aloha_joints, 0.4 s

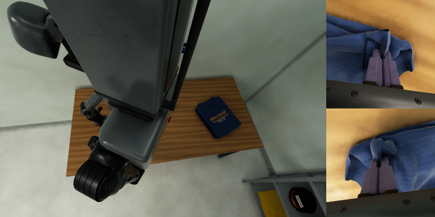R joints 52 1 -108 45 -62 -11 11, 381 -70 55, -18 -9 -98, -79 -58 20, 5. L joints -15 -10 -12 84 11 -78 -54, 277 79 54, -15 -15 -98, 79 58 -21, 5. Torso joints 689. Base. Camera -116 201 1271, 10 -44 -89, -93 -37 8
[-0.259, -0.170, -0.217, 1.469, 0.196, -1.366, -0.942, 0.06, 0.904, 0.009, -1.877, 0.777, -1.088, -0.195, 0.197, 0.06, 0.689, 0.000, 0.000, 0.000]

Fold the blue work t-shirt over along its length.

[-0.260, -0.170, -0.219, 1.465, 0.196, -1.358, -0.939, 0.23, 0.901, 0.007, -1.879, 0.768, -1.082, -0.192, 0.190, 0.23, 0.689, 0.000, 0.000, 0.000]
